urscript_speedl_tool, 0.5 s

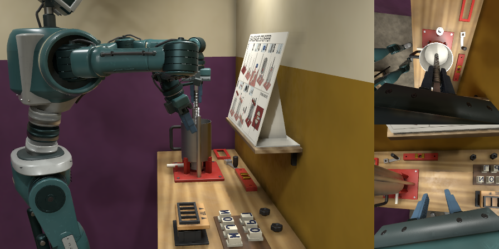R 8 285 1347, 39 91 13, 32 0 -95, 40. L 33 227 1605, 0 100 0, 100 0 -6, 18. Base. Camera 1326, 0 20 98, 100 1 0

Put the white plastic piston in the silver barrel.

speedl(in_tool([0.000, 0.000, 0.000, 0.00, 0.00, 0.00]), a=5) # right
rq_move(163) # right
speedl(in_tool([0.001, -0.002, 0.025, 0.00, 0.00, 0.00]), a=5) # left
rq_move(237) # left
set_base([0.000, 0.000, 0.000])
